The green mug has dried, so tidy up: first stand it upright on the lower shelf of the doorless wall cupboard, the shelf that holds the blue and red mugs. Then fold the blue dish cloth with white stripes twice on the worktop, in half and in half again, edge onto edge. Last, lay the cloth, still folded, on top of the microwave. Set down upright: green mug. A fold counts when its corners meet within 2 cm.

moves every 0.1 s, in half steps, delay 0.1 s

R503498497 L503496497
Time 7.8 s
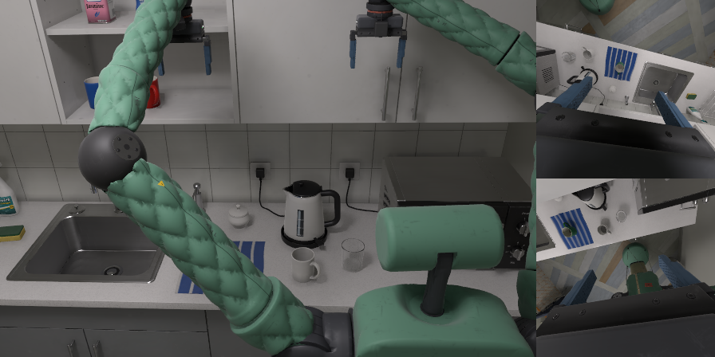C528 R567590567500600500600500494110e660593503 L443587554500600500400500506110e427591442

L503504497502500501500
L505516497504500501500
L505540497506498500500
L505564497511498499500
L502586499515498500500
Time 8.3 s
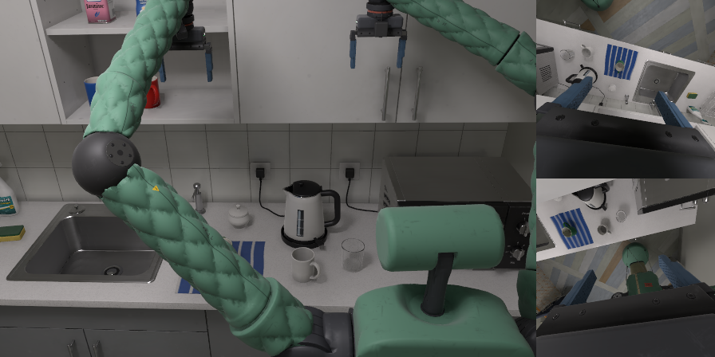C528 R567590567500600500600500494110e660593504 L443593554500600503400500505110e424593440

L504598499516498501500
L506606502519498499500
L508606502519498499500
L508602500517498499500e448560484
L508604500517498499500
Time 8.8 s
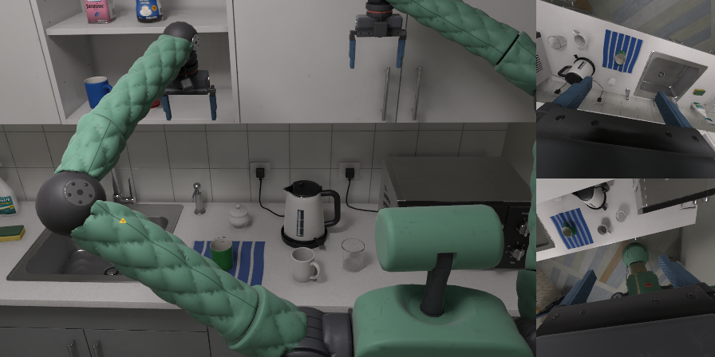C528 R566590567500600500600500494110e660593504 L444620555499598519400499503110e409607432

L508606500517498499500
L508606502519498499500
L506606502518498501500
L505602504516498501500
L507606504517498499500
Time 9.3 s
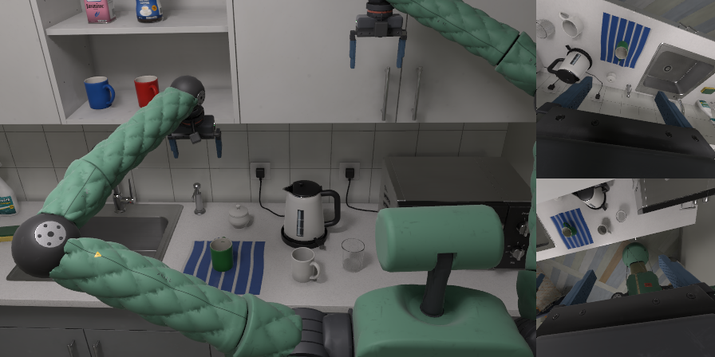C528 R566590567500600500600500494110e660593504 L445649557499594534400498501110e395626427

L507604504519496499500e460580502
L507604504519496499500
L508602507516498501500
L508604509516498501500
L507604511518498501500e476570503
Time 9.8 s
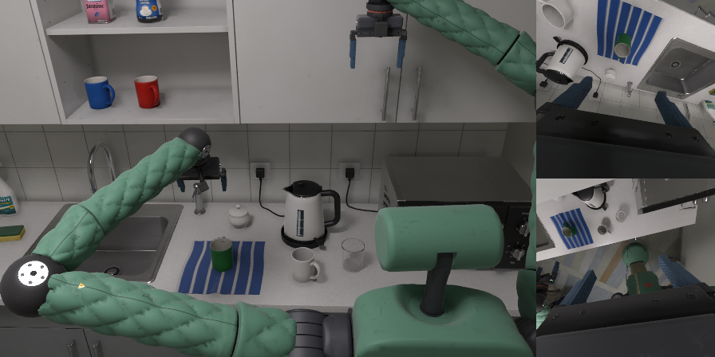C528 R567590567500600500600500494110e661593504 L446680560498587550400498498110e383652425

L507604512519498499500e485552500
L509600513516498501500
L510602516516498501500
L509600519518498501500
L508602523519498499500
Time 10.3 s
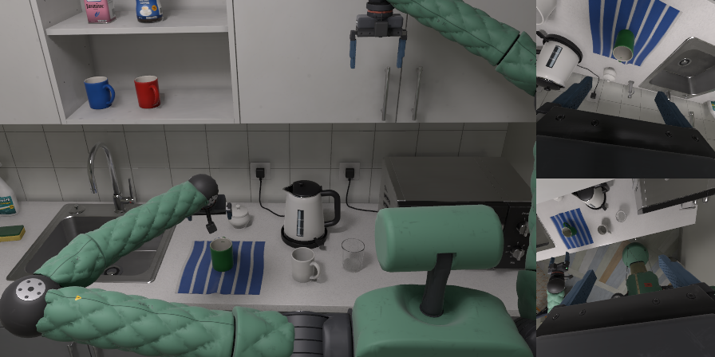C528 R567590567500600500600500494110e661593504 L448708564496578563400499496110e380660424

L508602528519496499500
L510602530516496501500
L509598532516498501500
L510590530516498501500
L510586528516498501500
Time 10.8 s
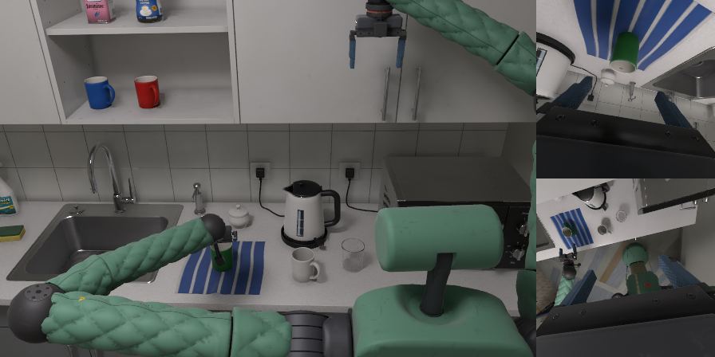C528 R566590567500600500600500494110e660593504 L449733572495568573400500494110e378671431

L508564521515498500500
L504542514510498501500
L503520505
hold
hold
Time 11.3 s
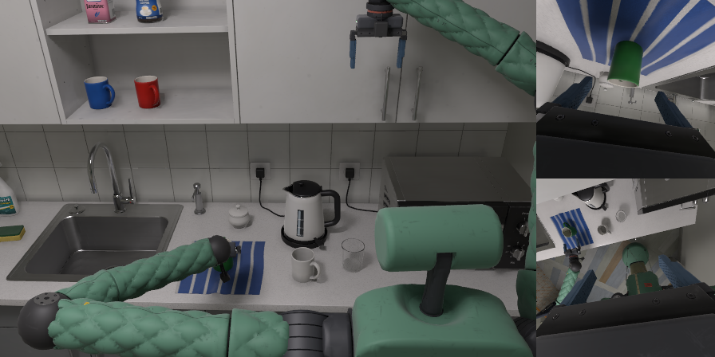C528 R567590567500600500600500494110e661593503 L450746577494562578400500492110e377683438

hold
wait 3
L503492497
hold
hold
hold
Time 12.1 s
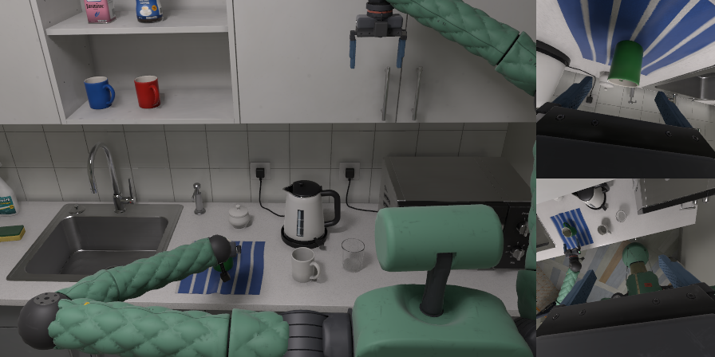C528 R567590567500600500600500494110e660593504 L451745577494562578400500492110e377683438

L500504506
L499514518
L498526535
L498536548
L498542556
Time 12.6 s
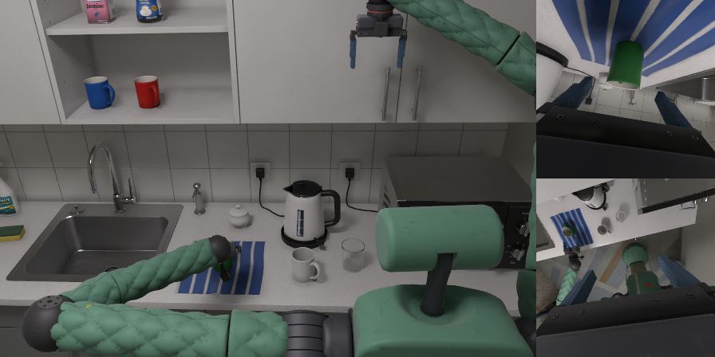C528 R567590567500600500600500494110e660593504 L450749581494562578400500492110e376689441

L497542558502500499500
L498542556
L496540553
L498528541
L501516525
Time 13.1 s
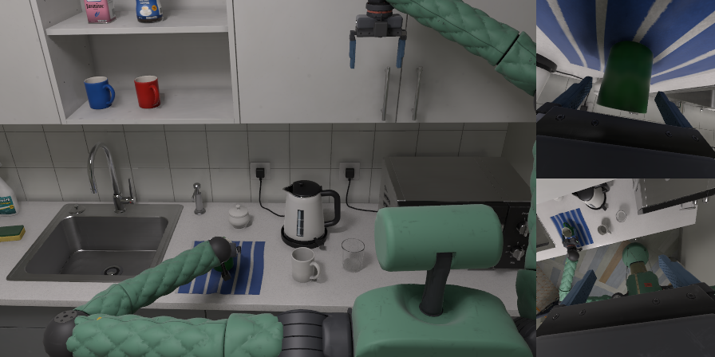C528 R567590567500600500600500494110e661593503 L449761596495561579400501493110e378710451

L501506511
hold
hold
L503496497500500500460
L502496499500500500460
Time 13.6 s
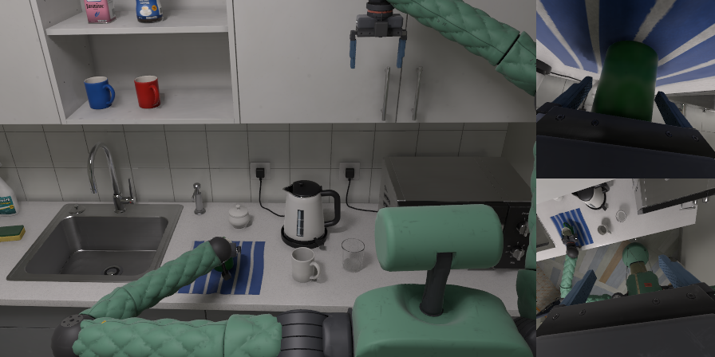C528 R567590567500600500600500494110e661593503 L449764600494561579400501493110e380715454

R503498497 L501496498500500500460
L501496498500500500460
L501496496500500500460
L503496497500500500490
L503496497500500500490
L501496498500500500490
L501496498
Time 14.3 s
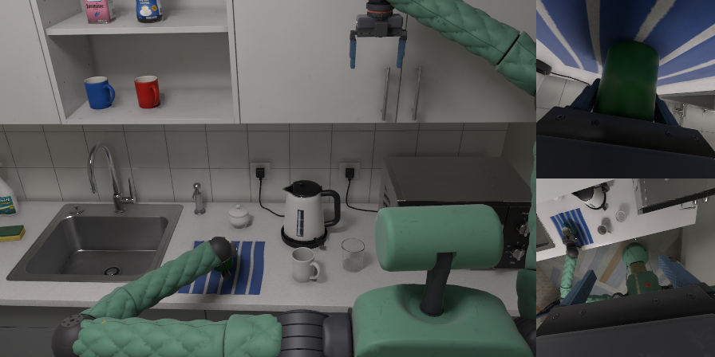C528 R567590567500600500600500494110e661593503 L449764600495561579400501493078e380715454

hold
hold
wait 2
L501482496
L502466494
L502436494
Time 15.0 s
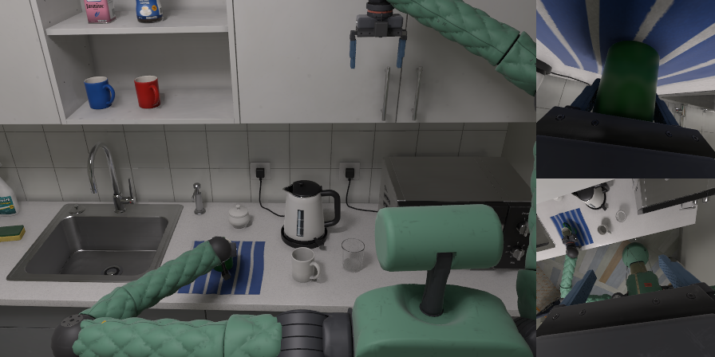C528 R567590567500600500600500494110e661593503 L449763600495562579400501493078e379715454

L500408492
L499388489
L499382489
L494378492
L492382491500502500500
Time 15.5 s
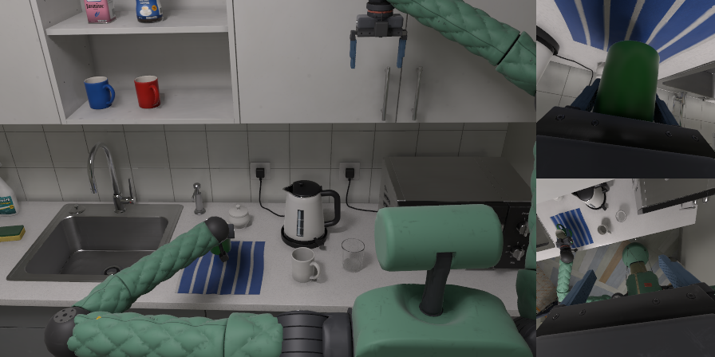C528 R567590567500600500600500494110e661593503 L448740598495562579400501493078e378706452

L488380490
L488382490502502501500
L488380492502502501500
L488380490
L488382490500502500500
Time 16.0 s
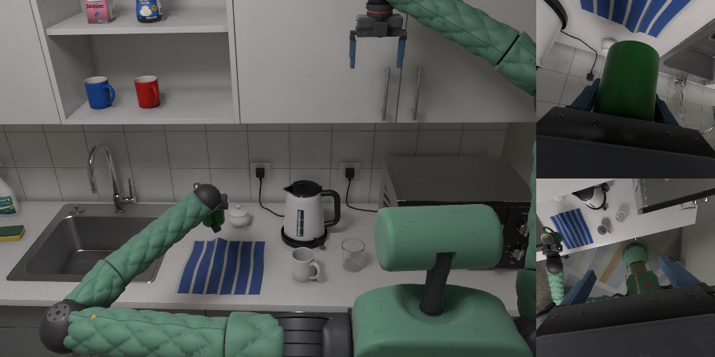C528 R566590567500600500600500494110e661593503 L445710597496561579400500494078e378701451

L488378490e505514533
L488380492500502500500e509518545
L488380492502502501500e513526554
L488380490502502501500e518528566
L488380490501502502500e522520573
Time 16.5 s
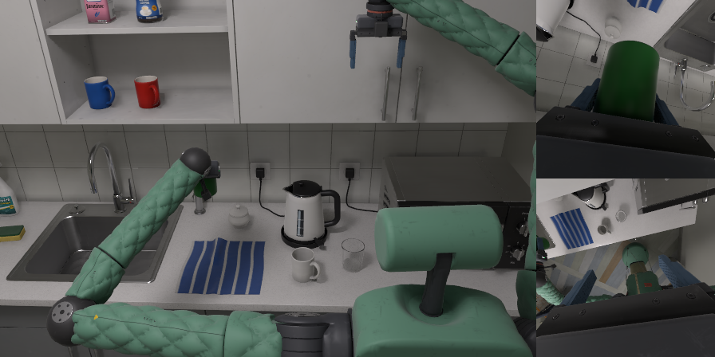C528 R567590567500600500600500494110e661593503 L441677595498562579400501497078e380704461

L488380490499502502500e522516578
L490382491500502500500
L488380490502502501500
L489378495502502501500
L489382503
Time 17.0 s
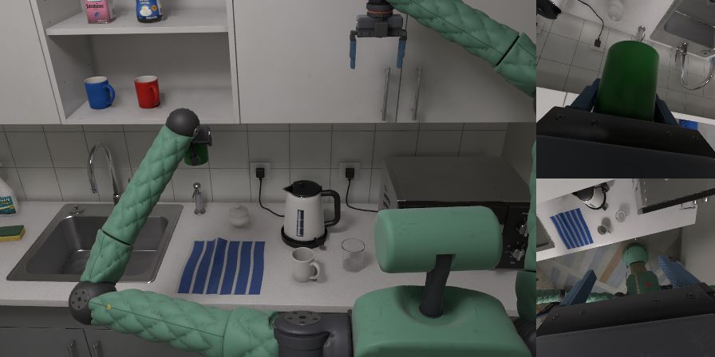C528 R567590567500600500600500494110e660593503 L437650593499562579400500499078e385704477

L490384518500502500500
L494402546
L498422575
L501452599502500501500
L504474610
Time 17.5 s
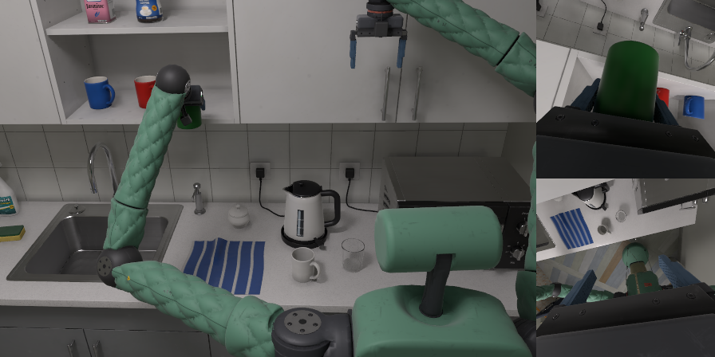C528 R567590567500600500600500494110e660593503 L434625602501562578400500501078e397695502

L506494612
L505500614e550488561
L507500615
L507500613
L508512605
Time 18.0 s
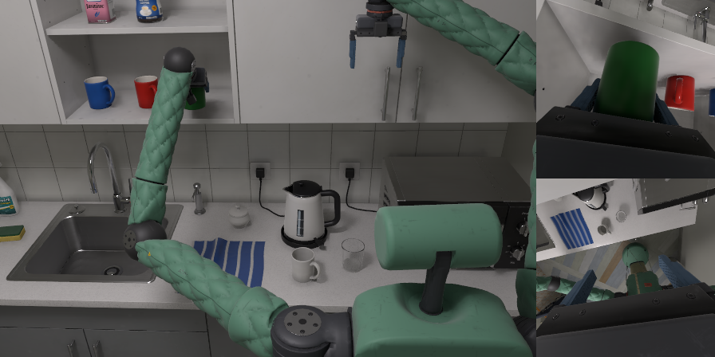C528 R566590567500600500600500494110e661592503 L435622631501562578400500501078e411689519

L505520585
L503528551
L501528517
L499516498
L502502494
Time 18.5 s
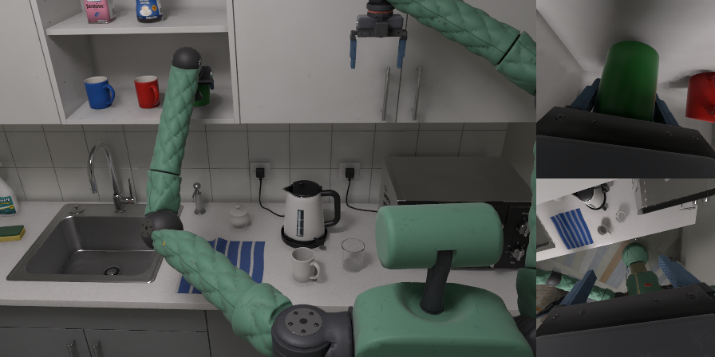C528 R567590567500600500600500494110e661592503 L436628650501562579400500501078e418689526

hold
L506496500
hold
L502500499
L501506496
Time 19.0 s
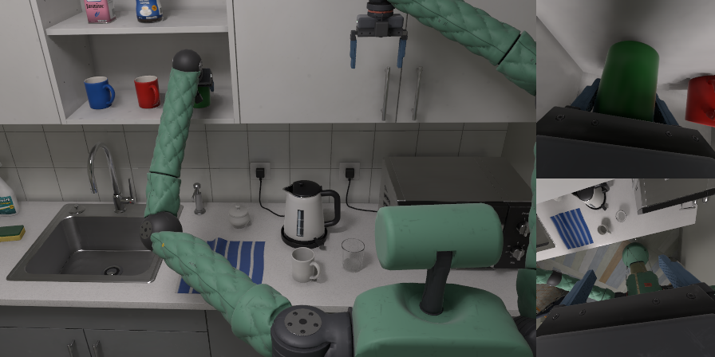C528 R567590567500600500600500494110e661592503 L436629650501562579400500501078e418690527

L502508494
L502506494
L502504494
L503504497
L505506497
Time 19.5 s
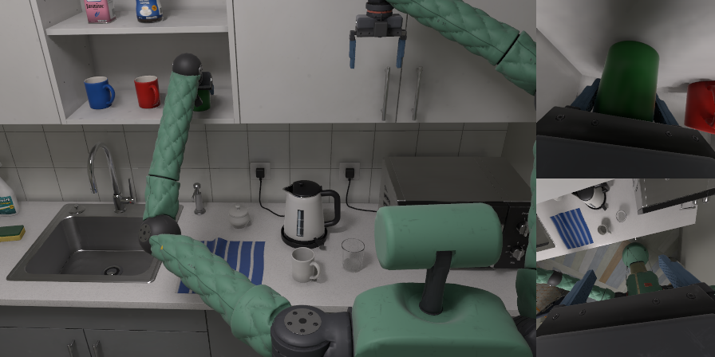C528 R566590567500600500600500494110e661592503 L435632650501562579400500501078e417692526

R503498497 L503494497
hold
hold
L503496497
hold
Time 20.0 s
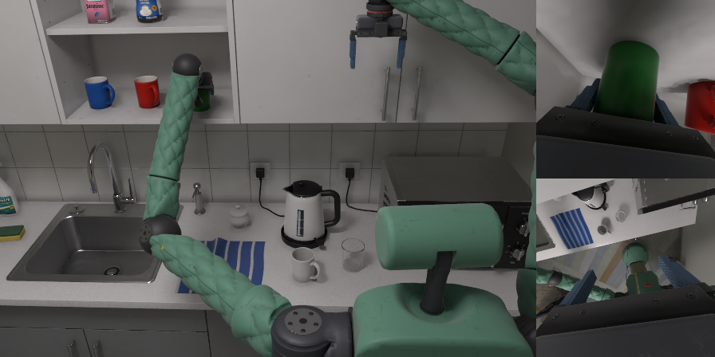C528 R567590567500600500600500494110e661592503 L436632650501562579400500501078e417692526

hold
R491522489498500508495e496502505 L503496497500500500525
R476550484493500517485e510510507 L504496495
R464576474486500525500e527530527 L505492485
R456588466481502530476e539550545 L502486471
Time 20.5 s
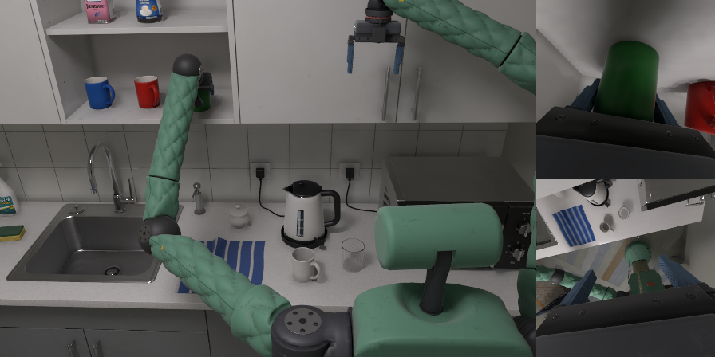C528 R564595565495600498600505494110e663592502 L436632650501561579400500501082e417692526

R455590455476506532500e541558550 L501476448
R457584449474508532468e540560546 L502470423499502502495
R459574442474508530500e539560543 L499470401497504503500
R462564438472510529490e537560543 L494476389497508503489
R464556439471512527500e532558539 L491490386494514506500
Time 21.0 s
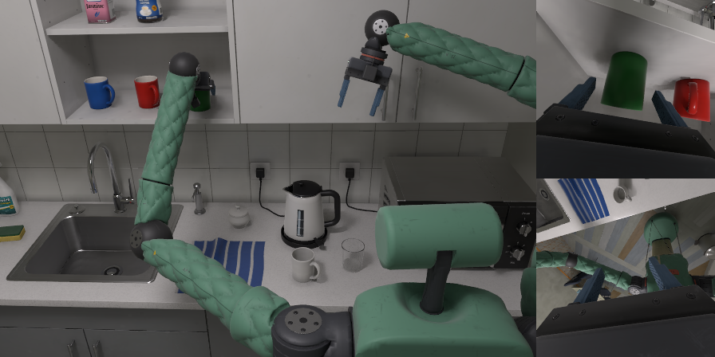C528 R552618555469593479595528485078e677604509 L435627635501562579400499502098e411692519

R467554442470514524493e531558536 L487504385491518508492
R471546445468514522500e527556533 L486520389489522509500
R474538448467514519493e524552532 L487534398486524510492
R477532451467516519500e522550530 L486552416485528514500
R479528454468518517493e521548527 L486568435485532516494
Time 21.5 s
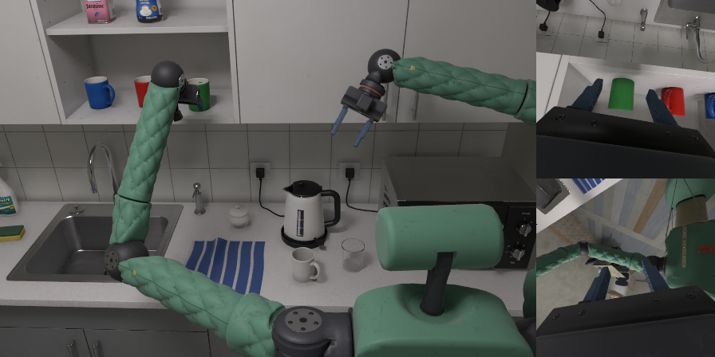C528 R543632540448576461585540465056e687616515 L432630607508568573402492518076e398696502

R478524456466518517500e520548525 L488584457483534516500
R479520460466518515493 L489588474483532514494
R479518466467518513500 L489594488485532514500
R482514471467520511494 L489596497485532516495
R482510476465520510500 L489598501485532516500
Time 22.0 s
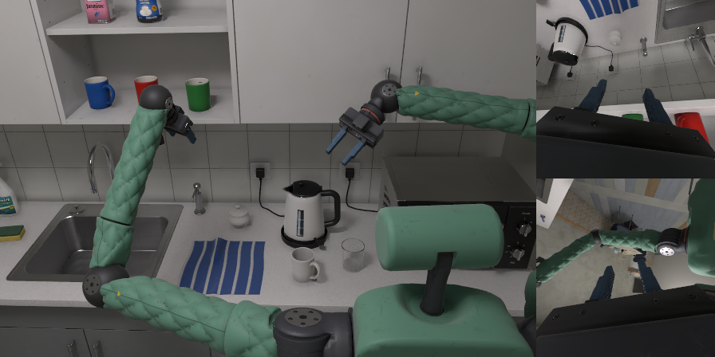C528 R537639530432555452572536440042e694626518 L428652597517578560413483547064e389703486

R482510478465520510500e507536519 L491600503485532516494
R482508484466520509500e502532520 L489600503485532516500
R483506488467520507500e501530519 L489596503485530514495
R481506494467520507500e500534521 L489598503485532516500
R482506499467520507503e498534520 L488600505485532516495
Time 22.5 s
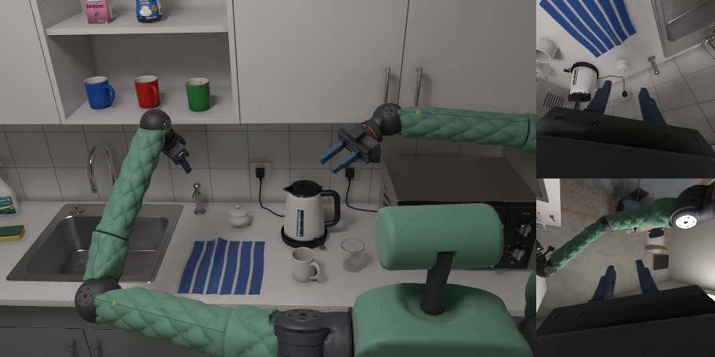C528 R531642526420534452556519420036e698633521 L424679598520588543433480571048e386707478

R482506505467522505500 L488602505485532516500
R483506509468522503495 L489600503485530516495
R482508511468520503500 L489600501485530516500
R481508515466522502500 L490606499485532516497
R481508521466522502500 L490608499487530515500
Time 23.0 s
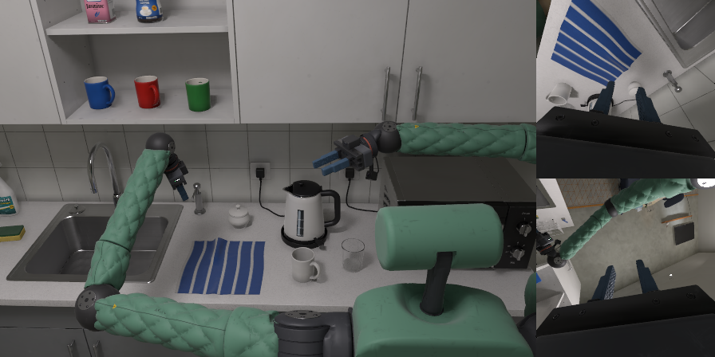C528 R525644528410518460540495408034e699639524 L421707600516595525459484590038e386712477

R482510526466522502500 L490608497487528515500e505522504
R481512530466522500500 L491610495487528515500
R482512532466522500500 L494608492488526513500
R481514534468522501500 L497608489488524511500
R482516538469524499500 L497604489490522512503
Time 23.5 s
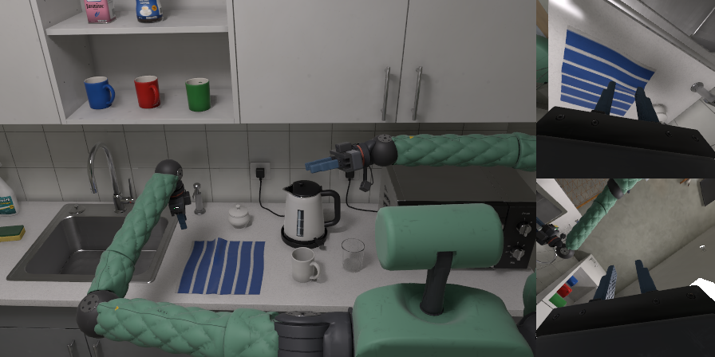C528 R520648536404507475522466408034e698645527 L418736600509599510486492599035e386717476

R481518540468524496500 L499596489490522512500
R483522543467522498500 L499586489493518510496
R482524547469522499500 L500562492496512507500
R484524545470522497500 L502538494496508505500
R492512527482514499500 L501514496
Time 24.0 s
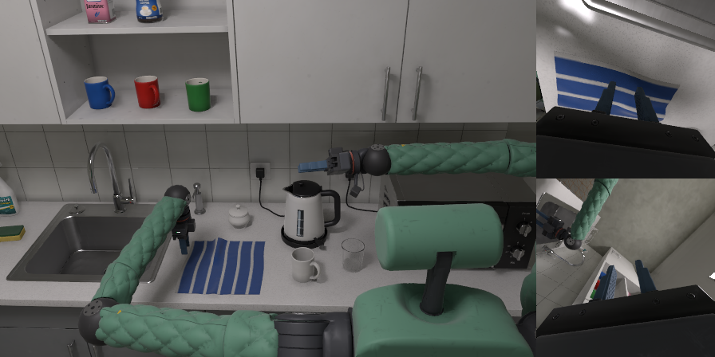C528 R514654548400504493503440420034e694649531 L417761598501600501503499600034e387722475

R500504506 L503500497500502500500
R503498497500502500500 L503494497
hold
hold
L501496498
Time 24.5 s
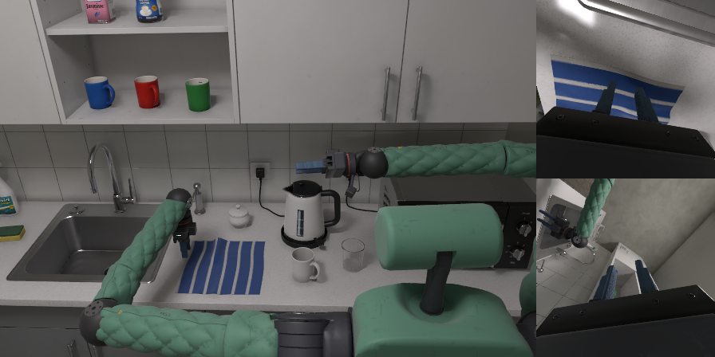C528 R513656552400504500497434425034e693650532 L417763597500600500506500600034e387722475

hold
hold
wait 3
R503496497
R504494495
R504494493
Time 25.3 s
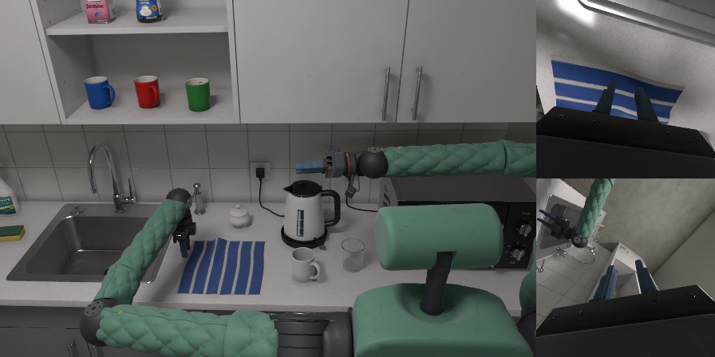C528 R513656552400505500497434425034e693650532 L417763597500600500506500600034e387723475

R504494495
hold
hold
R494512519488508498500
R487526542474518496500
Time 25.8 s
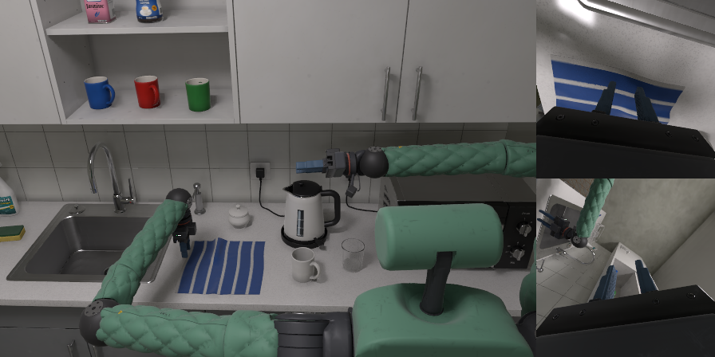C528 R513655552400505500497433426034e693649532 L417763597500600500506500600034e387723475

R482534553468524496500
R482536553468524496500
R484540552468524495500
R486540552468524495500
R486542552470524495500e460514523
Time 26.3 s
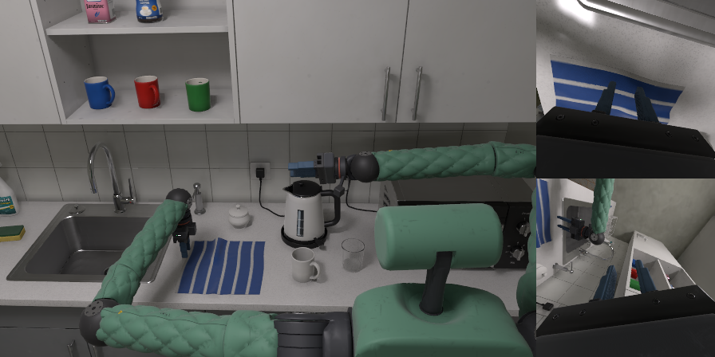C528 R508665565402510516483417447034e687650535 L417763598500600500506500600034e387723475

R486546554470526495500
R484548552470526495500
R484552552469526493500
R487554550469524493500
R487552548471524493500
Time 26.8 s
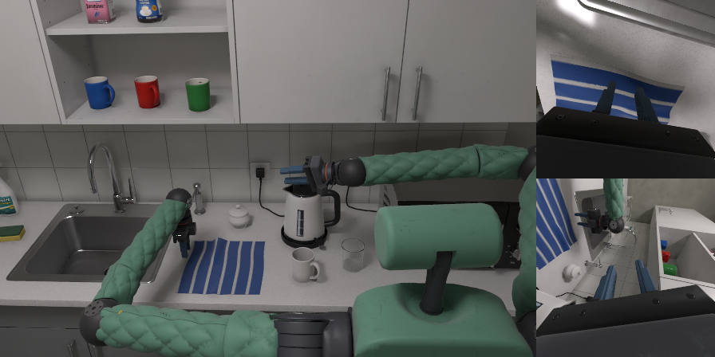C528 R504678579408522533470407478034e679652540 L417763598500600500506500600034e387722475

R489554545471526493500
R487556544469526493500
R487558542471526491500
R488562540471526491500
R489560536471526491500
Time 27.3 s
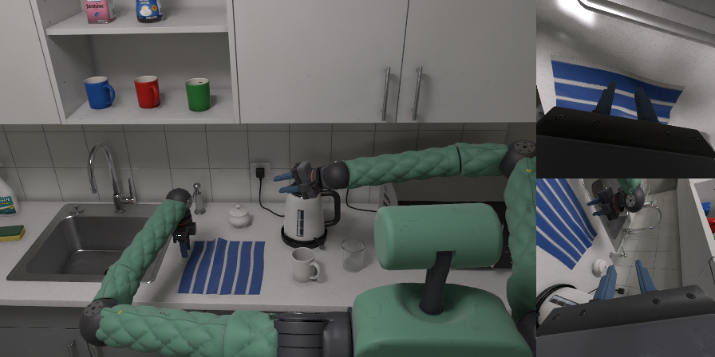C528 R500693592419538544462408511034e667651543 L417763597500600500506500600034e387722475

R490562534469526491500
R489562530472526489500e428492511
R490564526472526489500
R489560522472526489500
R490562520472526489500
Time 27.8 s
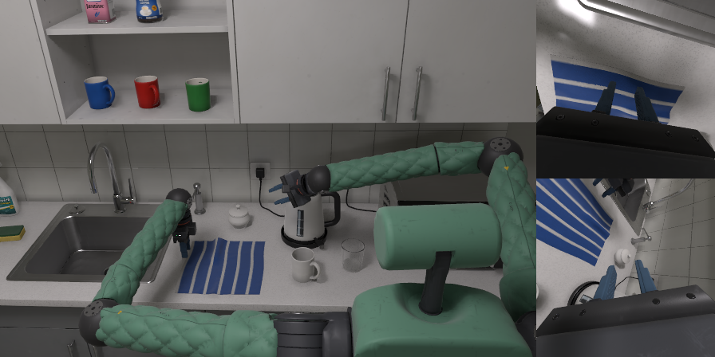C528 R496710602434557548462419543034e653650546 L417763597500600500506500600034e387722475

R489562515472524489500e424518515
R490562512472524487500
R489560507472526487500
R487562502472526487500
R488562498472526487500
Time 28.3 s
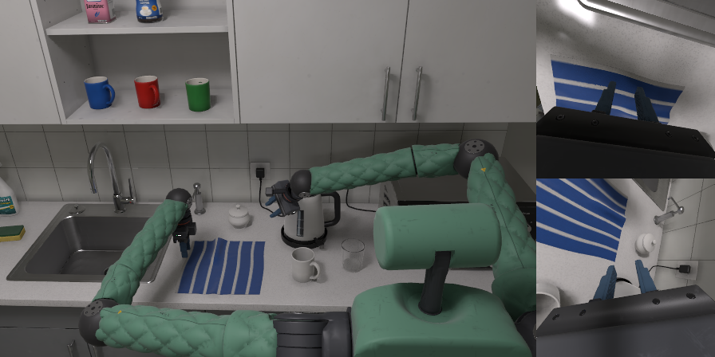C528 R493727607451575544467437570034e638652548 L417763597500600500506500600034e387722475

R487558494473526486500e424540510
R486556490473526486500e420542509
R486554485473524486500e422546508
R487554481473524486500e425550506
R486550477472524483500e422552503
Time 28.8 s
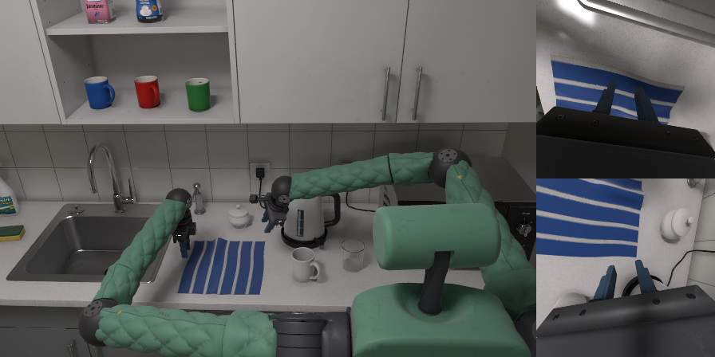C528 R488744605471590533480461590034e622660550 L417763597500600500506500600034e387722475

R485548473474524484500e420550501
R485544468474522484500
R484542462474522482500
R483538459474522482500
R484530462477518485500
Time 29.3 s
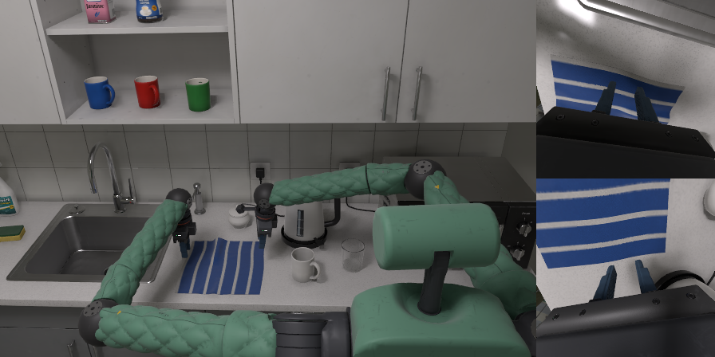C528 R484757599490599513496487599034e606669550 L417763597500600500506500600034e387722475

R488522469483514488500
R495508482490508493500
hold
R503496497
hold
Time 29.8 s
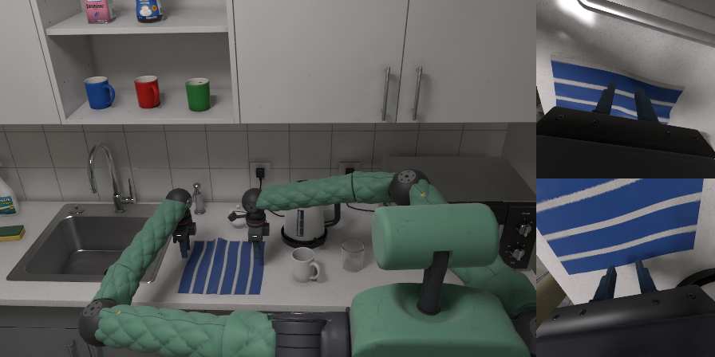C528 R481762593500600500506500600034e598674550 L417763597500600500506500600034e387722475

hold
hold
R501498498
R502498501
hold
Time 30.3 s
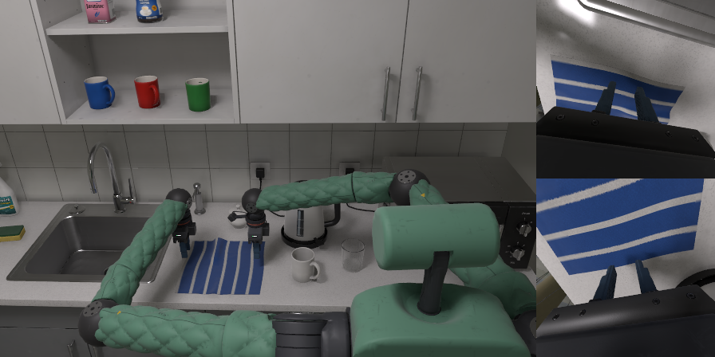C528 R481763593500600500506500600034e597675550 L417763597500600500506500600034e387722475

hold
hold
R503506497 L501504496
R502516499e473528498 L501514496
R502534501e471536498 L502530499500498500500
R504544501500498500500e473542498 L504542501
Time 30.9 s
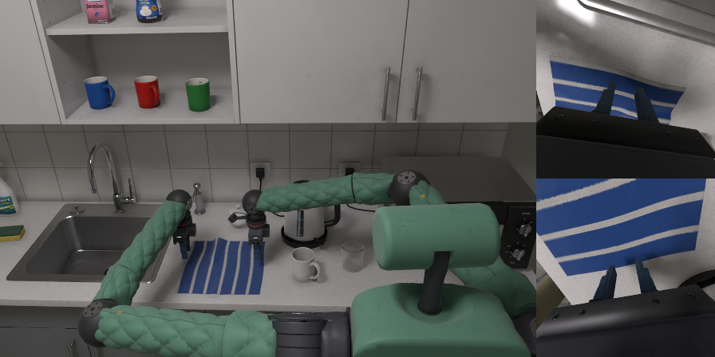C528 R481765593500600500506500600034e597676550 L417765597500600500506500600034e387723474

R504544501 L502542499
R504534501 L501534496
R503524497 L501522496
R503516497 L503514497
R503506497 L502506499
